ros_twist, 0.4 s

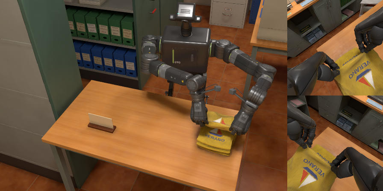R 569 168 149, -30 27 -91, 95 -1 -32, 0, tips 15 39 123, 22 49 125, 5 51 126, -11 43 119, -28 49 109. L 596 300 150, -38 -12 -92, -88 35 32, 0, tips 18 -40 124, 23 -54 127, 6 -53 125, -13 -47 122, -27 -49 109. Base. Camera 1717 157 1260, -75 -20 -64, -22 98 -5

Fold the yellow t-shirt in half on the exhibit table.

right_twist: {linear: {x: 0.033, y: -0.006, z: -0.043}, angular: {x: 0.02, y: 0.06, z: 0.00}}
right_gripper: {position: 0.000}
right_thumb: {thumb_x: 0.000, thumb_y: 0.000, thumb_z: 0.000}
right_index: {index_x: 0.000, index_y: 0.000, index_z: 0.000}
right_middle: {middle_x: 0.000, middle_y: 0.000, middle_z: 0.000}
right_ring: {ring_x: 0.000, ring_y: 0.000, ring_z: 0.000}
right_little: {little_x: 0.000, little_y: 0.000, little_z: 0.000}
left_twist: {linear: {x: 0.031, y: -0.006, z: -0.042}, angular: {x: 0.01, y: 0.07, z: 0.00}}
left_gripper: {position: 0.000}
left_thumb: {thumb_x: 0.000, thumb_y: 0.000, thumb_z: 0.000}
left_index: {index_x: 0.000, index_y: 0.000, index_z: 0.000}
left_middle: {middle_x: 0.000, middle_y: 0.000, middle_z: 0.000}
left_ring: {ring_x: 0.000, ring_y: 0.000, ring_z: 0.000}
left_little: {little_x: 0.000, little_y: 0.000, little_z: 0.000}
cmd_vel: {linear: {x: 0.000, y: 0.000}, angular: {z: 0.000}}
